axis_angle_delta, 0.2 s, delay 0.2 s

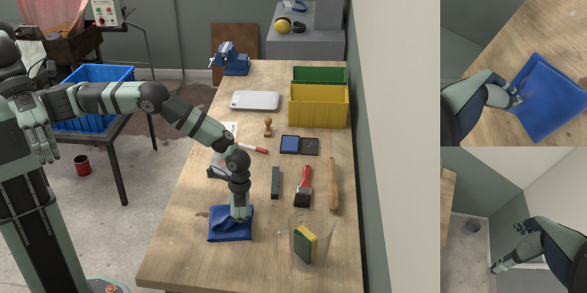R 456 91 492, 0 0 -100, 100 0 0, 81, tips 13 -10 103, 18 89 104, 3 90 105, -11 90 102. L 490 527 52, -35 24 -91, -75 50 42, 0, tips 13 -31 105, 13 -46 106, 6 -38 53, -8 -36 47. Camera 1294 11 980, -71 42 -57, 55 83 -7

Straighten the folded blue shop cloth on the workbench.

right position: -0.1 0.0 0.0
left position: 1.1 -0.9 -1.7; rotation: 0.63 -0.71 0.33 0.4; thumb: 0.2 -2.1 -0.9; index: 0.5 2.2 -1.0; middle: 0.0 0.0 0.0; ring: 0.0 0.1 0.1
